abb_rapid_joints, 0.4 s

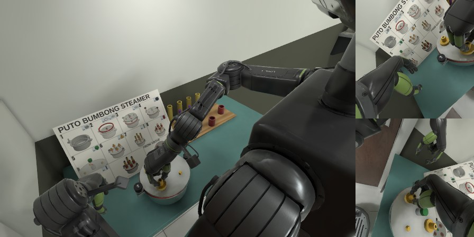R joints 83 -2 -98 104 52 -58 53, 322 199 946, 0 0 -100, 44 90 0, 0, tips 5 37 124, 23 56 125, 6 45 69, -9 40 62, -21 40 56. L joints 9 25 33 127 50 -112 -21, 369 369 972, 0 0 -100, -93 36 0, 41, tips 15 -19 124, 23 -75 125, 6 -75 125, -10 -40 66, -22 -39 60. Torso joints 458. Base. Camera 11 356 1470, 61 -49 -62, -66 -75 -6
T_ROB_R: MoveAbsJ [83.2,-2.1,-98.4,104.0,52.3,-58.1,53.0], vmax, fine, tool0;
T_ROB_R: g_MoveTo 0.0;
T_ROB_R: Set_thumb [5.3,37.1,124.4];
T_ROB_R: Set_index [23.3,56.4,125.0];
T_ROB_R: Set_middle [6.5,44.8,69.1];
T_ROB_R: Set_ring [-9.5,39.8,62.5];
T_ROB_R: Set_little [-21.1,39.5,56.0];
T_ROB_L: MoveAbsJ [8.8,24.8,33.0,126.6,49.5,-111.7,-21.3], vmax, fine, tool0;
T_ROB_L: g_MoveTo 40.6;
T_ROB_L: Set_thumb [15.1,-19.3,124.0];
T_ROB_L: Set_index [23.4,-74.7,125.3];
T_ROB_L: Set_middle [6.5,-75.0,125.0];
T_ROB_L: Set_ring [-9.7,-40.0,66.5];
T_ROB_L: Set_little [-21.5,-39.4,60.0];
Set_torso [458.1];
Set_base [0.0,0.0,0.0];

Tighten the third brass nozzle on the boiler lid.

T_ROB_R: MoveAbsJ [83.2,-2.1,-98.5,104.0,52.3,-58.2,53.0], vmax, fine, tool0;
T_ROB_R: Set_thumb [18.2,47.8,120.3];
T_ROB_R: Set_index [18.2,48.9,120.8];
T_ROB_R: Set_middle [6.5,44.8,69.2];
T_ROB_R: Set_ring [-9.5,39.8,63.5];
T_ROB_R: Set_little [-20.8,40.0,55.6];
T_ROB_L: g_MoveTo 40.8;
T_ROB_L: Set_thumb [15.2,-19.1,124.1];
T_ROB_L: Set_index [23.4,-73.9,124.8];
T_ROB_L: Set_middle [6.0,-75.0,125.1];
T_ROB_L: Set_ring [-9.7,-40.5,66.1];
T_ROB_L: Set_little [-21.4,-38.9,59.7];
Set_base [0.0,0.1,0.0];
